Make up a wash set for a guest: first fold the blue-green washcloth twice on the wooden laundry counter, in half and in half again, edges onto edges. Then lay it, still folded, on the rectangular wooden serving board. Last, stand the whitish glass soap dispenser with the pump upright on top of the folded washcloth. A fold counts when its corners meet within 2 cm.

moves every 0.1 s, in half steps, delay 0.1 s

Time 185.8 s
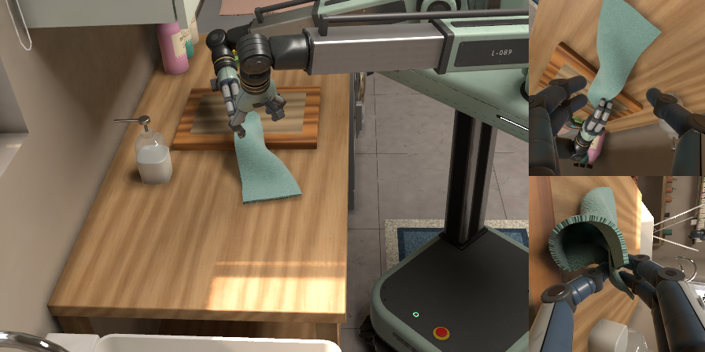C538 R464734604517541411500409458003t500487646i512508647m488507647e479702654 L480707559493591541418518445066t500542646i512459646m488459646e510655539

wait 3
R504500500
hold
L503500501501498502500t500498499i500501500m500501500
L504500500504492507500t500495499i500504500m500504500
L504502500508486514500t500499500i500501500m500501500
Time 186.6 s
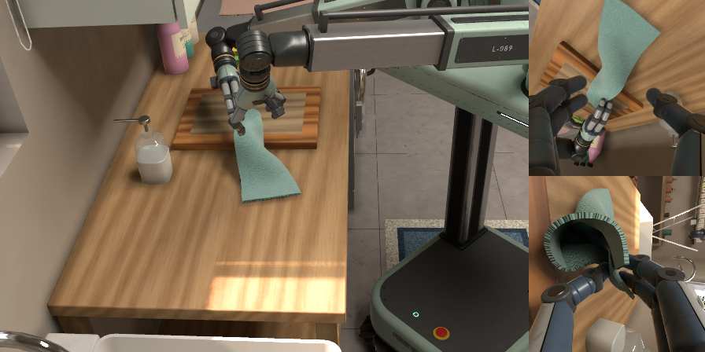C538 R464734604517541411500409458003t500487646i512508647m488507647e479702654 L480706559492591541419518445065t500541645i512459646m488459646e511655539

L507504501513480518500t500496500i500504500m500504500
L510504501516474521500t500500501i500501500m500501500
L511506503520470523500
L511506503523466524500t500501500
L512508505525466523500
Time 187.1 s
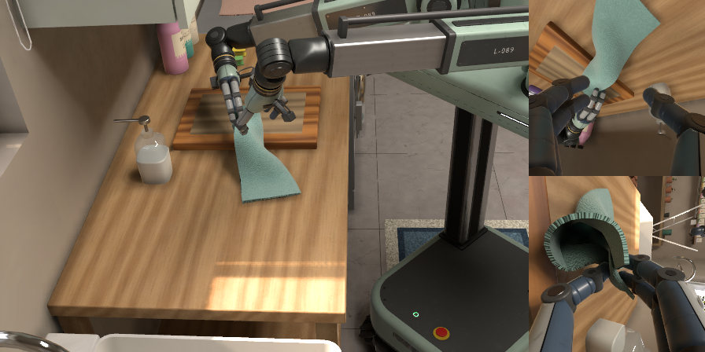C538 R464734604517541411500409458003t500487646i512508647m488507647e479702654 L480707560473584547427514433060t500539646i512462647m488462646e524660537

L513510506526464522500
L513510506527464519500
L514510508529464518500
L514512508528464516500
L515512510530464515500
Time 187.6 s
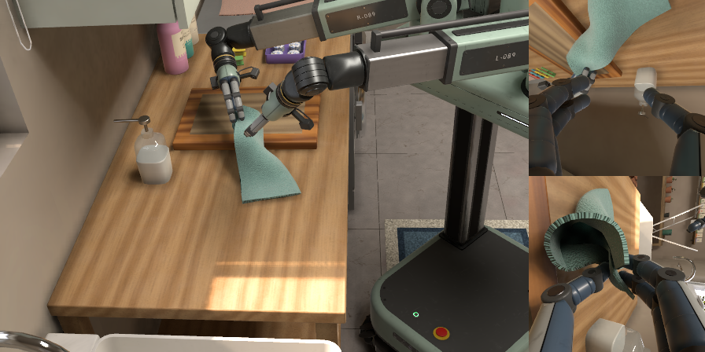C538 R464734604517541411500409458003t500487646i512508647m488507647e479702654 L482709562447567552446520418060t500539645i512462647m488462646e540669537

L513514511529464514500
L514514513530466513500
L515516514531466510500
L515518514533464509500
L515518514532464507500
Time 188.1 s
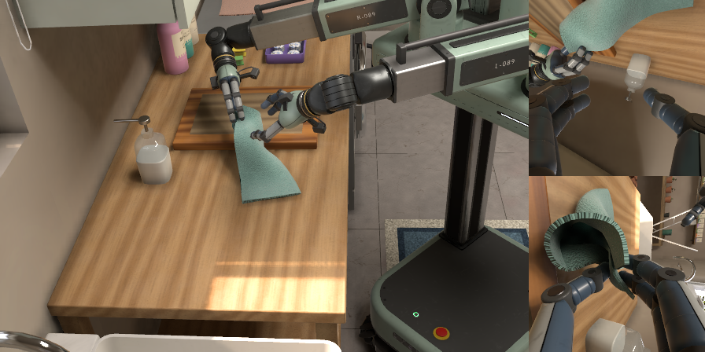C538 R464734604517541411500409458003t500487646i512508647m488507647e479702654 L483711564431553549463533413060t500539645i512462647m488462646e553679542

L516520516532464507500
L516520516532466504500
L516520516532466504500
L514522517533466502500
L514524520533466502500
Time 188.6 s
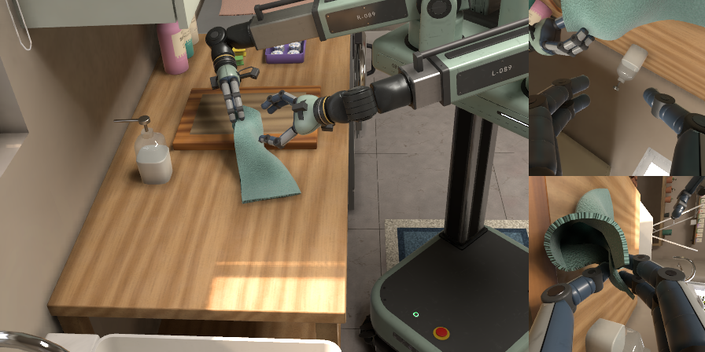C538 R464734604517541411500409458003t500487646i512508647m488507647e479702654 L485715567417539540484552416060t500539645i512462647m488462646e563689549

L512526521534466499500
L508528518534466499500
L501532518533466497500
L496534521533466497500
L494538522532466496500
